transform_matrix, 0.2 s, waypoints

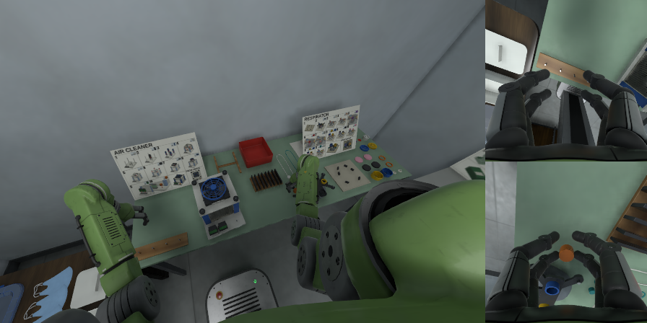R 445 -430 53, 0 0 -100, 94 35 0, 18, tips 18 -17 147, 18 17 147, -18 19 147, -18 -19 147. L 437 322 210, 0 0 -100, 37 -93 0, 51, tips 18 33 147, 18 -33 147, -18 -33 147, -18 33 146. Base. Head -17 52. Camera 105 -23 888, 59 -19 -79, -30 -95 0
right matrix: -0.348 0.937 0.001 0.445 0.937 0.348 0.002 -0.430 0.001 0.001 -1.000 0.053; gripper: 0.018; thumb: 0.018 -0.017 0.147; index: 0.018 0.017 0.147; middle: -0.018 0.019 0.147; ring: -0.018 -0.019 0.147
left matrix: 0.927 0.375 0.001 0.437 0.375 -0.927 0.003 0.322 0.002 -0.002 -1.000 0.210; gripper: 0.051; thumb: 0.018 0.033 0.147; index: 0.018 -0.033 0.147; middle: -0.018 -0.033 0.147; ring: -0.018 0.033 0.146
base: 0.000 0.000 0.000
head: -0.304 0.901

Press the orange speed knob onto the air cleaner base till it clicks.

right matrix: -0.348 0.937 0.000 0.445 0.937 0.348 0.003 -0.430 0.003 0.001 -1.000 0.063; middle: -0.018 0.013 0.145; ring: -0.018 -0.013 0.145
left matrix: 0.927 0.375 0.001 0.437 0.375 -0.927 0.002 0.322 0.002 -0.002 -1.000 0.210; ring: -0.018 0.034 0.147
